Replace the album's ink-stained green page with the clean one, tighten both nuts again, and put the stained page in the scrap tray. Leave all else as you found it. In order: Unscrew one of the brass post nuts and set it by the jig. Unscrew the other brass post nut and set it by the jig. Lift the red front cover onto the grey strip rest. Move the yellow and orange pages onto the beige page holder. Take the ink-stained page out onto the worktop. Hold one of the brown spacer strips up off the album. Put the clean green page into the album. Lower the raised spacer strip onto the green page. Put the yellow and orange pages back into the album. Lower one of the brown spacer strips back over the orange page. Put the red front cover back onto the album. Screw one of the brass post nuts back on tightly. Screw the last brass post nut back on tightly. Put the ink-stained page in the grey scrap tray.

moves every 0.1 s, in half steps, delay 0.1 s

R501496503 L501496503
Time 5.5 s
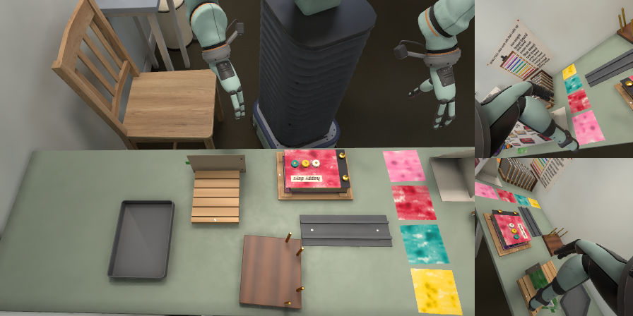C563 R488654369500600500537500407081t513490603i518589604m503589605e467555437 L604654357500600500463500593080t513510603i518411604m503410605e650592428

B501498495
B504494483
L499498502 B507488468
B509483454
B512478442
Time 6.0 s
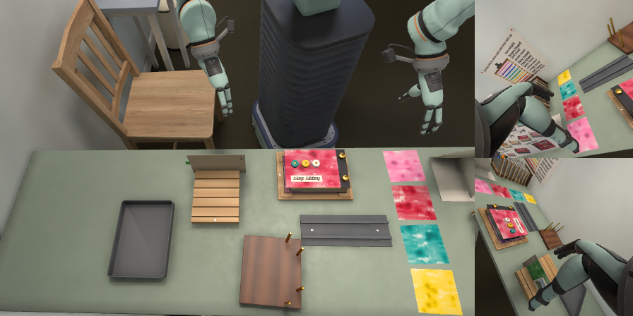C563 R478653371500600500530500405081t513490603i518589604m503589605e462555439 L593654351500600500470500595080t513510603i518411604m503410605e644592421

B513475435
B513475433
B513476435
B512478442
B510482453
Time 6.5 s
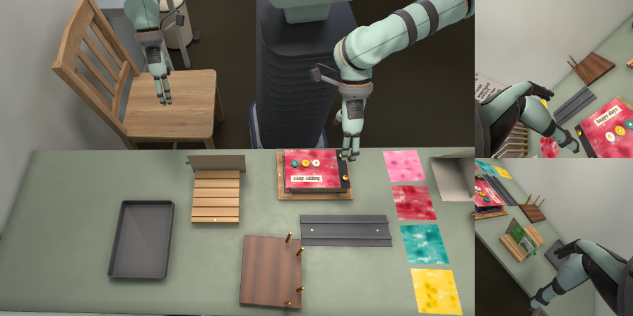C563 R441654384501600500506500400081t513490603i518589604m503589605e444555454 L547654337501600500494500600080t513510603i518411604m503410605e616592393

B507488466
B504494482
hold
hold
hold
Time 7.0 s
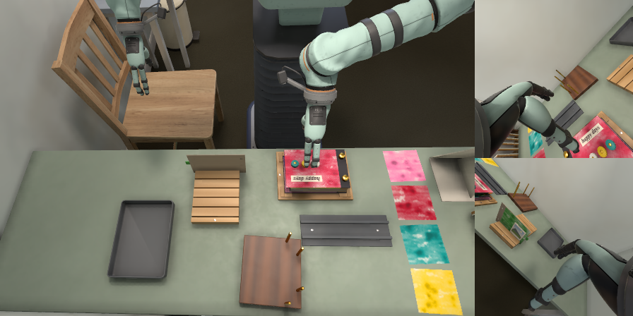C563 R429654391500600500498500400081t513490603i518589604m503589605e437555462 L532654334500600500502500600080t513510603i518411604m503410605e602592383

hold
hold
hold
hold
Li501500500m501500500
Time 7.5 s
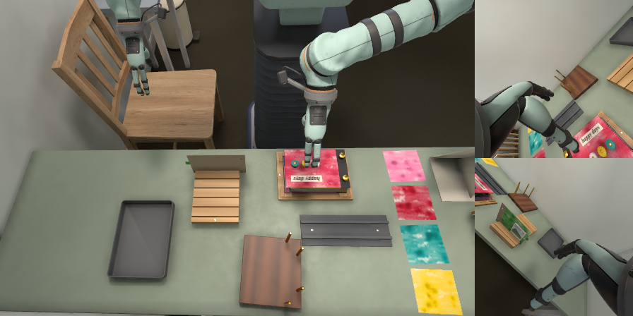C563 R429654390501600500498500400081t513490603i518589604m503589605e436555461 L532654334500600500502500600080t513510603i518411604m503410605e601592383

Li502500500
Lm502500500
hold
hold
hold
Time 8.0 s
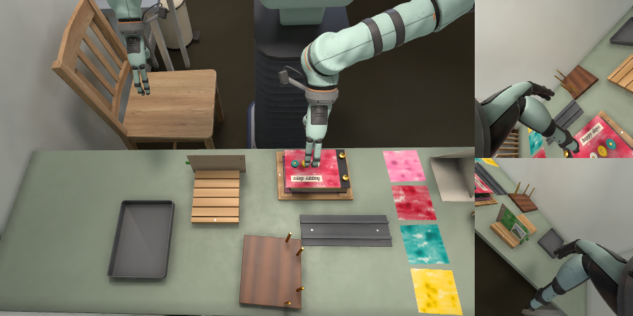C563 R430654391500600500498500400081t513490603i518589604m503589605e437555461 L532654334500600500502500600080t513510603i520411604m505411605e602592383

hold
hold
L503498504502500501500
L501502507505502503500
L499504511509502505500
L496508516512502506500e500500500
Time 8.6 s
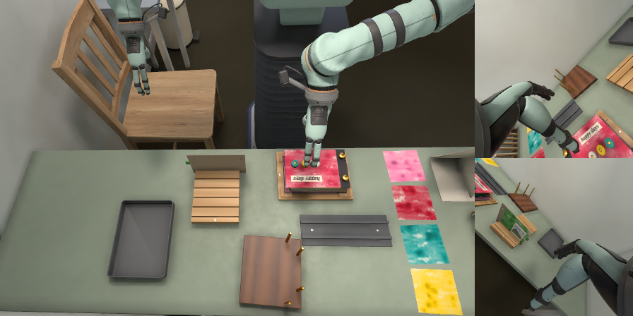C563 R430654391500600500498500400081t513490603i518589604m503589605e437555461 L532654335499600502503498600080t513510603i520411604m506411605e602593383

L493510521518504509500e498500499
L491510527523506512500e501504498
L487510529528506516500e505508498
L483506529530506520500e507508499
L479502532532506525500e505506498
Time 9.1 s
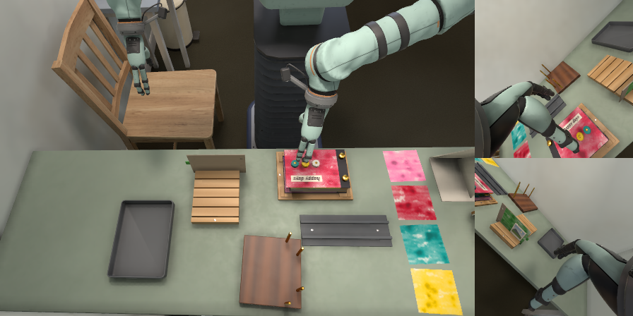C563 R430654391500600500498500400081t513490603i518589604m503589605e437555462 L529658341490597521508480598080t513510603i520411604m506411605e603593382

L473496535534504531500e510510498
L468486531533502537500e513514497
L466478527533500542500e514514498
L462466521533496546500e512510499
L459452510532490552500e510510498
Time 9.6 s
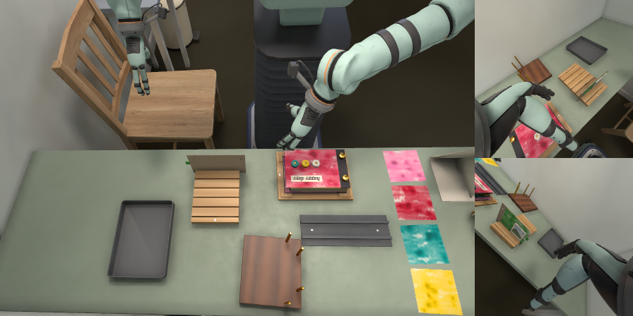C563 R430654391500600500498500400081t513490603i518589604m503589605e437555461 L519656350464579549521456587080t513510603i520411604m506411605e606595382

L455440499531482559500e513516497
L452426489531474566500e513518497
L449412476536462570500e511524497
L453406465542452571500e508526497
L468406450547442569500e508526497
